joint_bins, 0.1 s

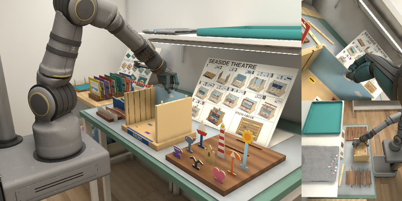R joints 57 16 69 118 -62 18 56, 527 54 173, 14 2 -99, 99 3 14, 0, tips 12 35 104, 17 46 105, 3 46 105. Torso joints 519. Base. Camera -119 -738 445, 55 79 -29, 82 -58 -2

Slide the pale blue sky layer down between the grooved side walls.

125 128 125 128 125 127 131 1 128 128 128 128 128 128 128 128 128 128 128 128 128
